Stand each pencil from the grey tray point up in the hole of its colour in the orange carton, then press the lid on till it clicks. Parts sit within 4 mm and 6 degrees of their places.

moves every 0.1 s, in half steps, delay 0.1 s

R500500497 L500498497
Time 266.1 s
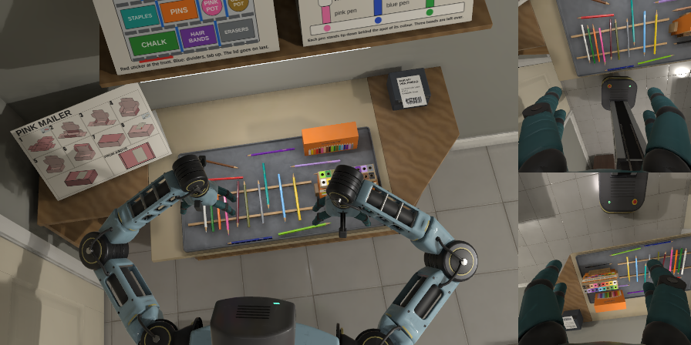C567 R518845363500600500400500506112t519434631i519566631m481566631r481434631e577823326 L431848375500600500600500494112t519566631i519434631m481434631r481566631e372825339

B502497500
B506489500
B512478500
L508500501 B518468499
B523459499
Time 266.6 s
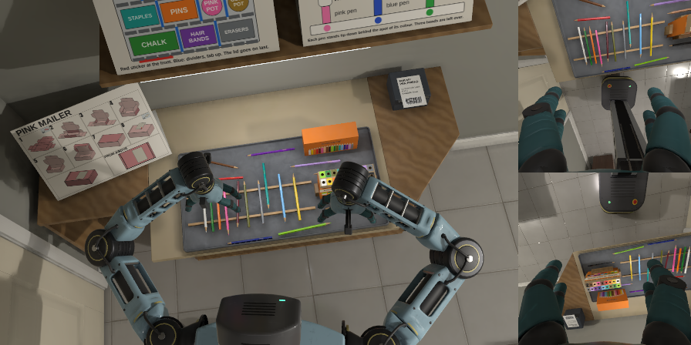C567 R526845367500600500400500506112t519434631i519566631m481566631r481434631e586823330 L439848378500600500600500494112t519566631i519434631m481434631r481566631e381825344

B527452499
B530447500
B532444499
B532444499
R500498497 B530446499
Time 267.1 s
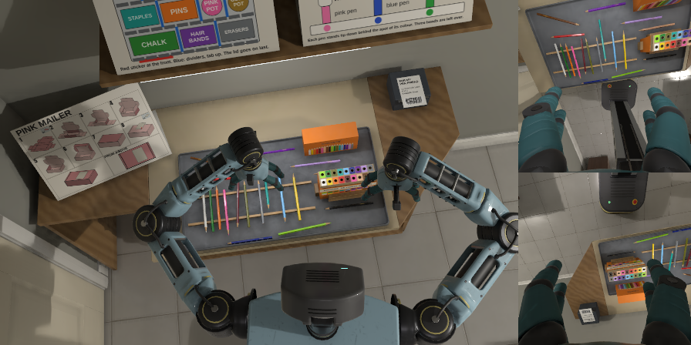C567 R557845382500600500400500507112t519434631i519566631m481566631r481434631e615823345 L470848393500600500600500493112t519566631i519434631m481434631r481566631e410825358

B527451499
B524457500
B520465500
B515474500
B508485499
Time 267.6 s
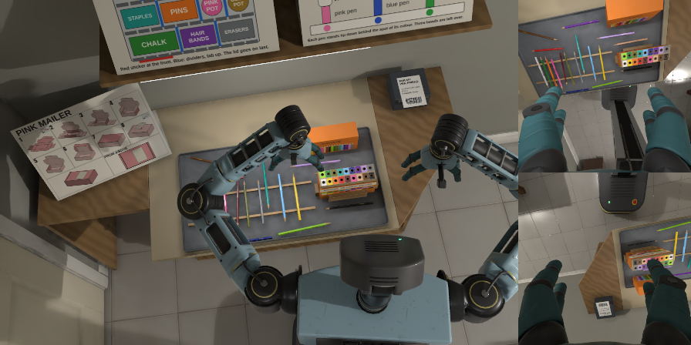C567 R580845392500600500400500507112t519434631i519566631m481566631r481434631e638823355 L493848404500600500600500493112t519566631i519434631m481434631r481566631e432825369

hold
hold
hold
hold
hold
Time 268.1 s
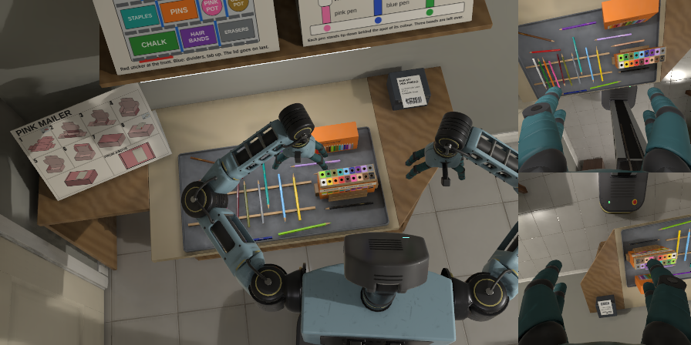C567 R580845392500600500400500507112t519434631i519566631m481566631r481434631e639823355 L493848404500600500600500493112t519566631i519434631m481434631r481566631e434825370

hold
hold
hold
hold
hold
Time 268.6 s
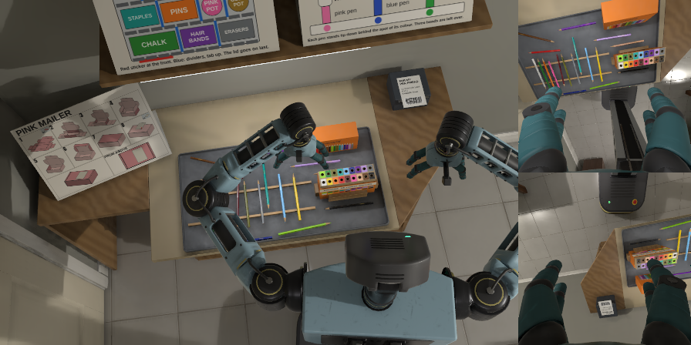C567 R581845392500600500400500507112t519434631i519566631m481566631r481434631e639823355 L494848404500600500600500493112t519566631i519434631m481434631r481566631e434825370

hold
hold
hold
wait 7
R501496489499496511500e516498485 L492488496498504497500t500497500i500504500m500504500r500496500e494490492
R505494476496494521500e532492466 L485486497494506492500t500488500i500512500m500512500r500488500e483478488
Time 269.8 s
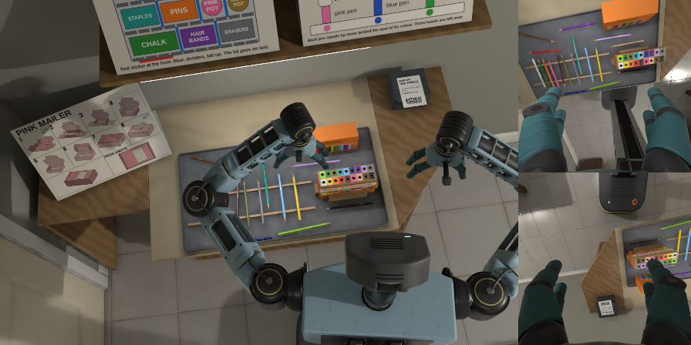C567 R581845392500600500400500507112t519434631i519566631m481566631r481434631e640823355 L494848405500600500600500493112t519566631i519434631m481434631r481566631e434825370

R509490455494490535500e552490440 L472518494491508489500t500488500i500512500m500512500r500488500e462482471
R512486437491486545500e563496421 L464562492487508487500t500489500i500511500m500511500r500489500e449492456
R516484422487484553500 L458606492485508487500t500496501i500507501m500507501r500493501e449516456
R515482415485482557500 L456630496483506488500t500483501i500526501m500526501r500474501e460534460
R515484421485484557500 L459642499483504491500t500496501i500507501m500507501r500493501
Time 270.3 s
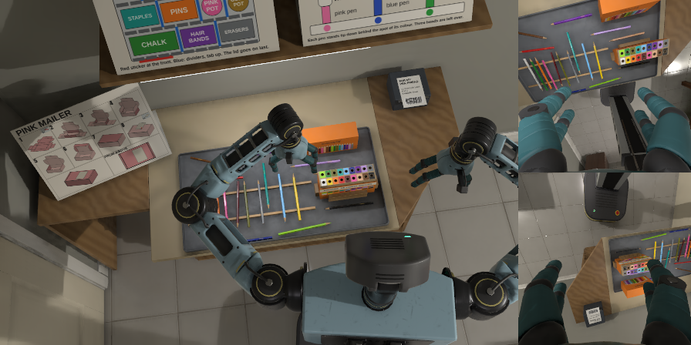C567 R583843382473596493404473499112t519434631i519566631m481566631r481434631e652823339 L488857404508599491599491488086t519552632i519449632m481449632r481551632e425825362

R512486430487484553500 L460646500481500492500t500485499i500522498m500522498r500478498
R510490447489488544500 L459648499480500493500t500507498i500489498m500489498r500511498
R508492461491490535500 L456650496476498495500
R505494476494494522500 L455648494475498497500
L458644495475498497500i500493499m500493499r500507499
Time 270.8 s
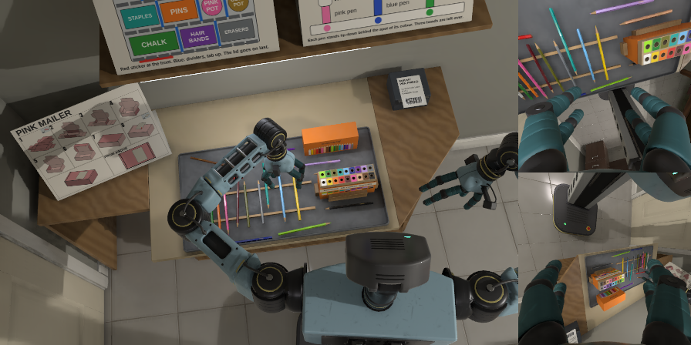C567 R584841370446582483417444494112t519434631i519566631m481566631r481434631e658825323 L480888403513596476598484489078t519548631i519454632m481454632r481546632e423835358

L465634494475498497500
L472622494476498498500
L482604493482498499500
L491582495488498501500
L495552496
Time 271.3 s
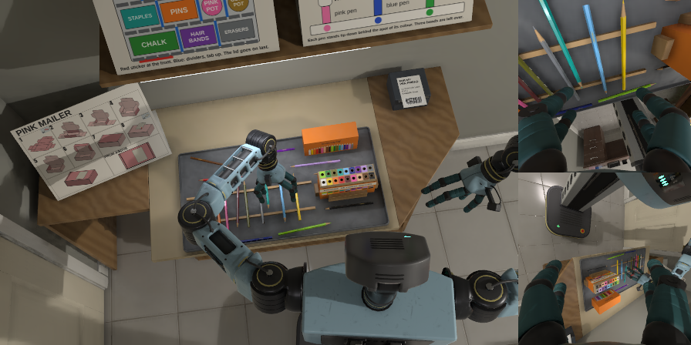C567 R584840369443580482419441494112t519434631i519566631m481566631r481434631e658825323 L474913402515590459598481494084t519550631i519450631m481450631r481550631e428844361

hold
L499508498
hold
hold
R499500498
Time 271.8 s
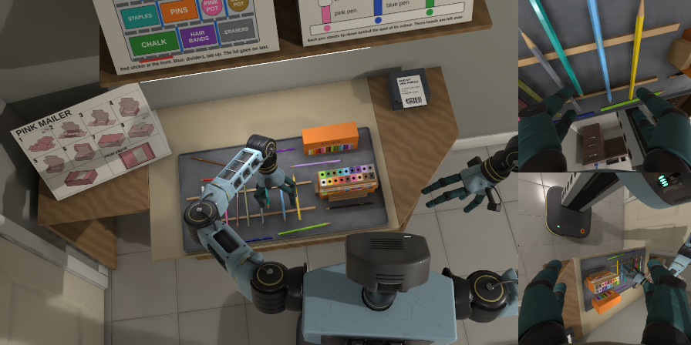C567 R584840369443580482419441494112t519434631i519566631m481566631r481434631e658825323 L473918402515590459598481494084t519550631i519450631m481450631r481550631e429846361

hold
hold
R498500494 L500498497
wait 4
L499510496
L497520492
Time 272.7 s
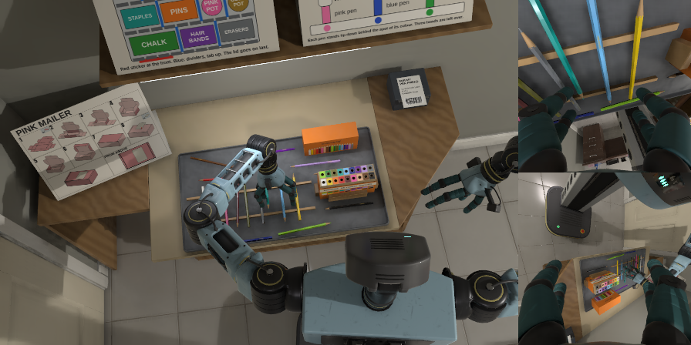C567 R584841369443580482419441494112t519434631i519566631m481566631r481434631e658825322 L473918402515590459598481494084t519550631i519450631m481450631r481550631e429846361

L497524492
L498522494
L498516497
L498510497
L493506498
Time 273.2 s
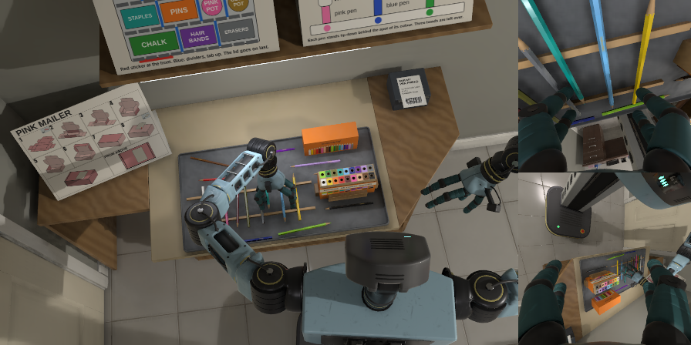C567 R584841369443580482419441494112t519434631i519566631m481566631r481434631e658825322 L473922401515590458598481494084t519550631i519450631m481450631r481550631e429847361

L488502497
L482500496
L482498496
L482498496
L483498498
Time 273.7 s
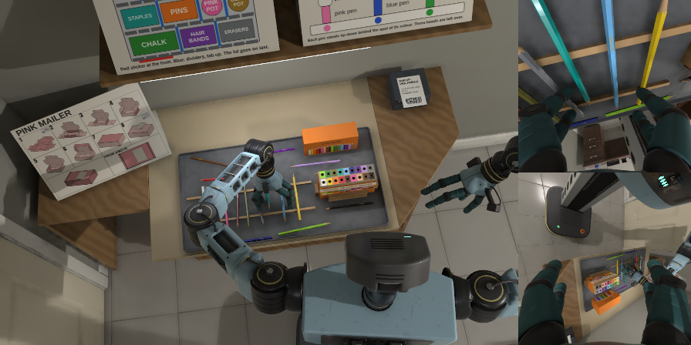C567 R584840369443580482419441494112t519434631i519566631m481566631r481434631e658825322 L470923401515590459598481494084t519550631i519450631m481450631r481550631e428847360

L488494497
L495486496
L499474498
L500468500
L499474498
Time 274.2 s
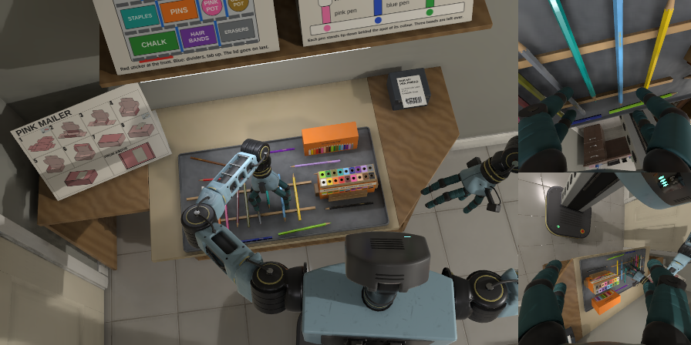C567 R584841369443580482419441494112t519434631i519566631m481566631r481434631e658825322 L469920401515590459598481494084t519550631i519450631m481450631r481550631e427846359

L499484498
hold
hold
hold
L487490510511502501500t500493499i500506499m500506499r500494499e492486499
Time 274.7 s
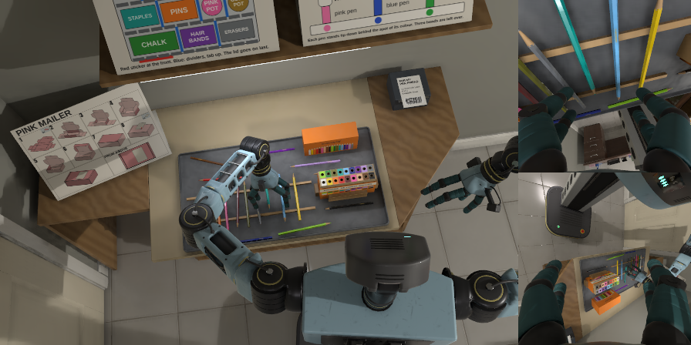C567 R584841369443580482419441494112t519434631i519566631m481566631r481434631e658825322 L469918401515590459598481494084t519550631i519450631m481450631r481550631e426845359

L474484522521500504500t500487490i500513489m500513489r500487489
L456492534537492509500t500485486i500514487m500514487r500486487
L441510538547480515500t500485483i500516483m500516483r500484483
L437526536549468521500t500489488i500512487m500512487r500487487
L443536531545460523500t500490492i500510490m500510490r500490490
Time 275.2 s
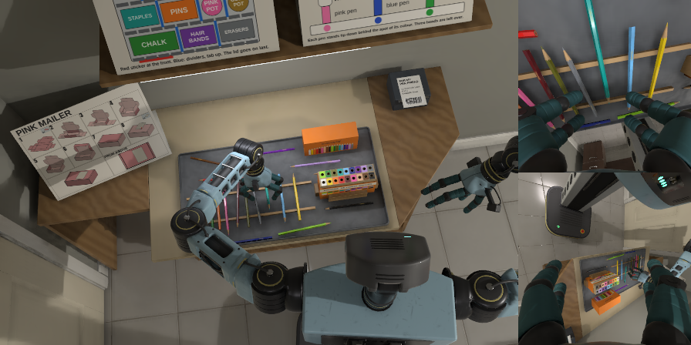C567 R584840369443580482419441494112t519434631i519566631m481566631r481434631e658825323 L460919408510598482599490499043t519529613i519470615m481470615r481530615e420841353

L457540523534460522500t500491496i500509494m500509494r500491494
L473540514525466516500t500490498i500509497m500509497r500491497
L486528505514478512500t500488500i500510499m500510499r500490499
Lt500495500i500511500m500511500r500489500
Lt500495500i500505500m500505500r500495500
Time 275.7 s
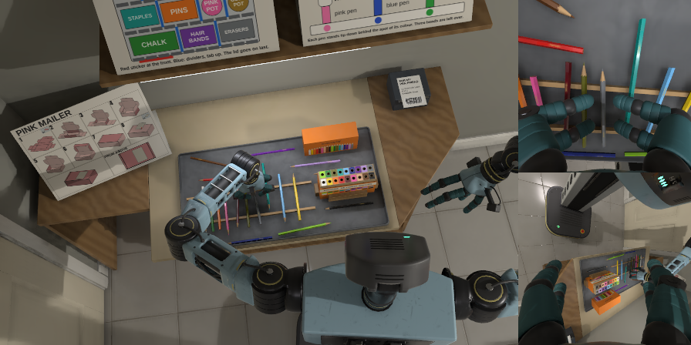C567 R584841369443580482419441494112t519434631i519566631m481566631r481434631e658825323 L454925411500600499598500519015t519514610i519483609m481483609r481517609e418842350

Lt500499499i500503499m500503499
L500500500t500496498i500503497m500503497r500497497
Lt500499500i500501500m500501500r500499500
Lt500498499i500504498m500504498r500496498
Lt500497498i500506497m500506497r500494497
L499506498t500501501i500500501m500500501r500500501
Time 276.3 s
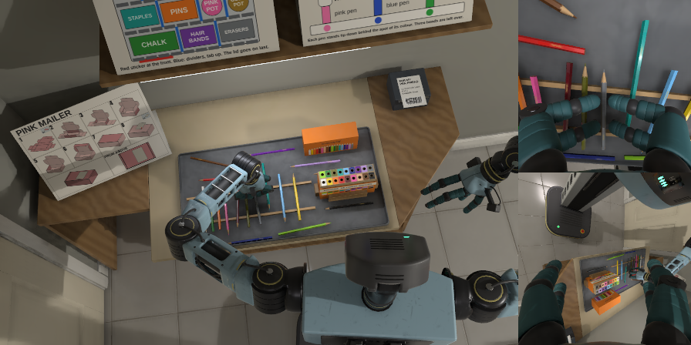C567 R584841369443580482419441494112t519434631i519566631m481566631r481434631e658825323 L454926412500600500598500520007t519511608i519488608m481488608r481512608e418842350

L496518501
L496526501
L497528500i500499501m500499501r500501501
L499526498
L500520497
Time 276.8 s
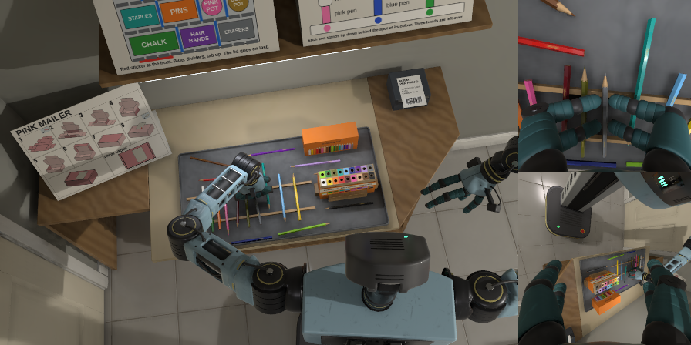C567 R584840369443580482419441494112t519434631i519566631m481566631r481434631e658825323 L453930412500600500598500520008t519512609i519488609m481488609r481512609e419844351

L500514497
hold
hold
hold
hold
Lt500495500i500505500m500505500r500495500
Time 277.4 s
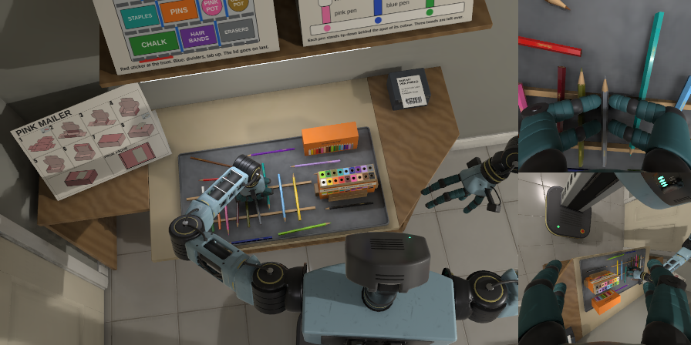C567 R584841369443580482419441494112t519434631i519566631m481566631r481434631e658825323 L453932412500600500598500520008t519512609i519488609m481488609r481512609e420844351

hold
Lt500495500i500505500m500505500r500495500
Lt500500499i500501500m500500499r500499500
Lt500498498i500504497m500504497r500496497
hold
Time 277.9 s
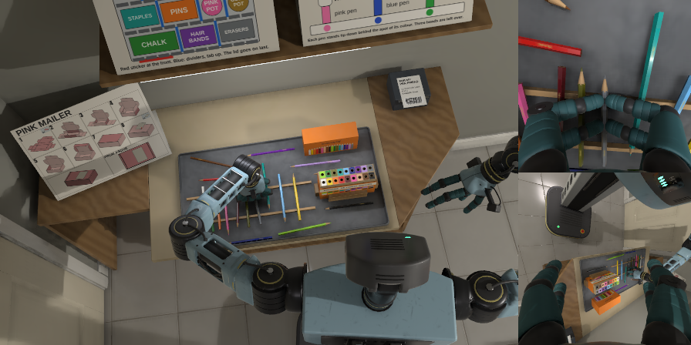C567 R584841369443580482419441494112t519434631i519566631m481566631r481434631e658825323 L453932412500600500598500520001t519509609i519492609m481491609r481508609e420844351

Li500503497
L499498498m500502498r500498498
Lm500502499
Lr500498498
L499496498i500503498m500503498r500497498
L500492500
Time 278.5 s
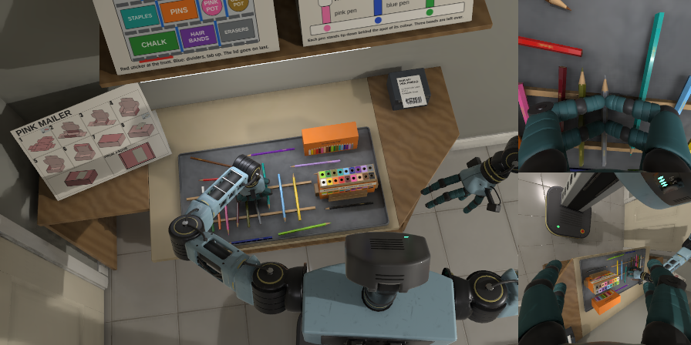C567 R584841369443580482419441494112t519434631i519566631m481566631r481434631e658825323 L453932412500600500598500520000t519507608i519493608m481493608r481507608e419844351

L500486500t500498499
L502472499t500498498m500504497r500496497
L502462499t500497498i500504497
L502466499i500505497m500505497r500495497
Li500506496m500506496r500494496
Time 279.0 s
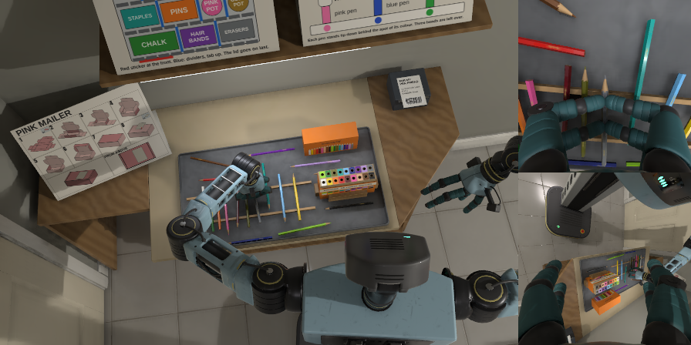C567 R584840369443580482419441494112t519434631i519566631m481566631r481434631e658825323 L453927412500600500598500520000t519507608i519493608m481493608r481507608e418842350

hold
Lt500496497i500507495m500507495r500493495
hold
Lt500495496i500508494m500508494r500492494
L502488499500492497500
L509470498498478491500
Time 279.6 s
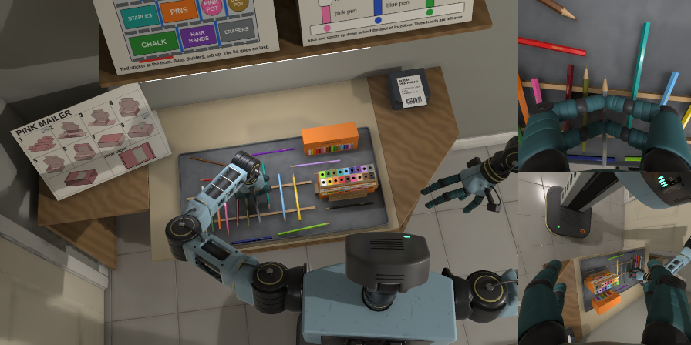C567 R584840369443580482419441494112t519434631i519566631m481566631r481434631e658825323 L453926412500600500598500521000t519507608i519493608m481493608r481507608e418842350

L517454499496460485500
L527446499491440479500
L538444501488426474500
L548446503484418472500
L556446505478416471500
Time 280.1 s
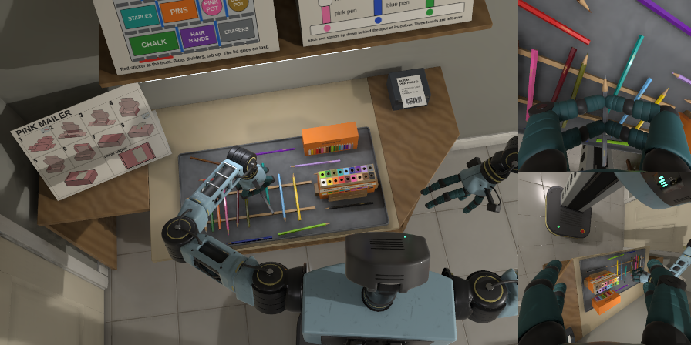C567 R584840369443580482419441494112t519434631i519566631m481566631r481434631e658825323 L460916413515599497581489558000t519507608i519493608m481493608r481507608e417840349

L564448504474416472500
L568448503471416472500e508496514
L571450504466418473500e509494515
L574450504465418474500
L572452505460420475500
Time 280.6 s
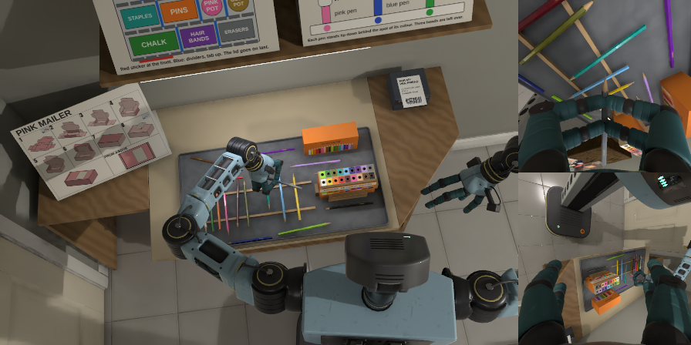C567 R584840369443580482419441494112t519434631i519566631m481566631r481434631e658825322 L474905414536593493532495595000t519507608i519493608m481493608r481507608e418839351

L572452505458422475500
L574454504455424474500
L575456503450426475500
L577458501446426476500
L578458503443430475500
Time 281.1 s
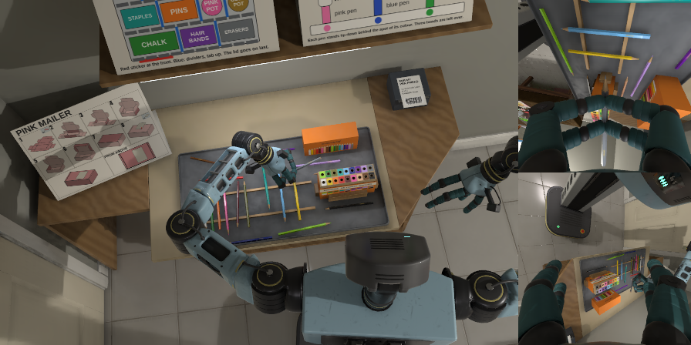C567 R584841369443580482419441494112t519434631i519566631m481566631r481434631e658825322 L489896415556582490480525595000t519507607i519494608m481493608r481507608e421840354

L578458503442432477500
L576458504439434476500
L576460504436436479500
L575460506433440478500
L575462506430442478500
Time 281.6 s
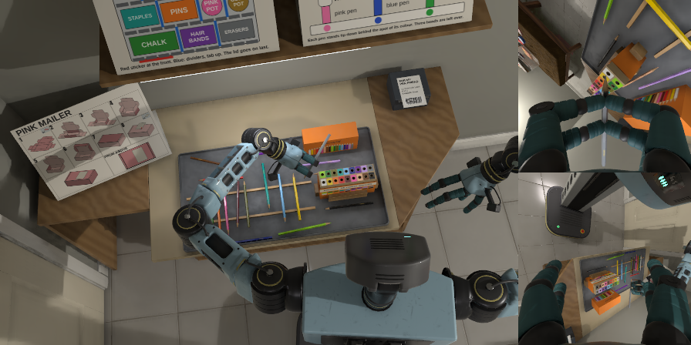C567 R584841369443580482419441494112t519434631i519566631m481566631r481434631e658825322 L505888417573567488450565557000t519507607i519494608m481493608r481507608e424842358

L574462504427444478500
L572464502426446479500
L571466504423450479500
L569468505421454480500
L566468504420456478500
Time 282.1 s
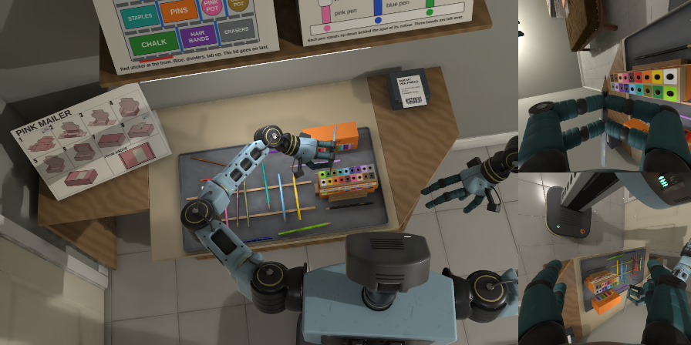C567 R584840369443580482419441494112t519434631i519566631m481566631r481434631e658825322 L521880418587548487451587495000t519507608i519493608m481493608r481507608e429844362

L566468504419458479500
L564472504417462481500
L564474504416466479500
L562478502415468477500
L560480502413470479500
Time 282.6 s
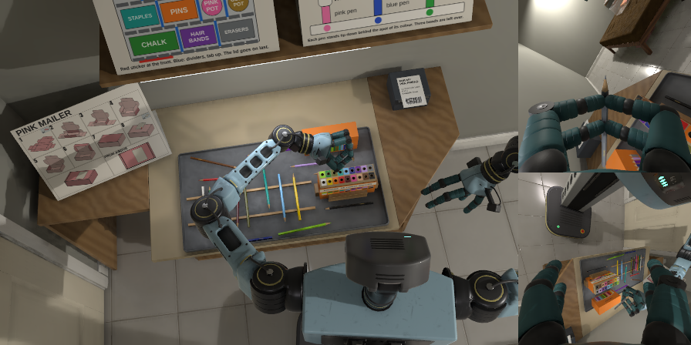C567 R584841369443580482419441494112t519434631i519566631m481566631r481434631e658825322 L535874419595528489472571435000t519507608i519493608m481493608r481507608e435847366

L554484501412474477500
L550488499412478477500
L543494500415480477500
L537498499421484480500
L529508498434488483500t500496497m500508493
